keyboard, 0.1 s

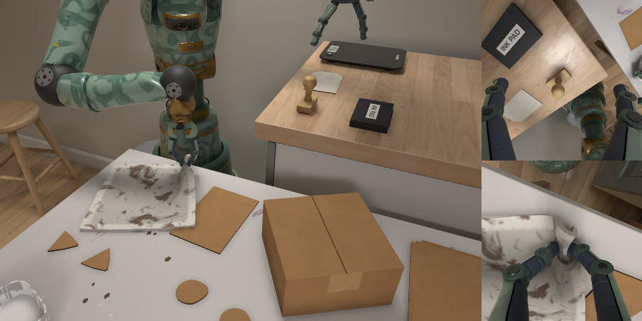R -111 449 666, 0 100 0, 100 0 3, 1, tips 0 -7 97, 0 6 99. L 173 193 673, 0 100 0, -93 0 -37, 83, tips 0 50 96, 0 -49 97. Camera 477, 0 56 83, 100 -1 0

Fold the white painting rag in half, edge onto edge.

R> a10 r10 x1
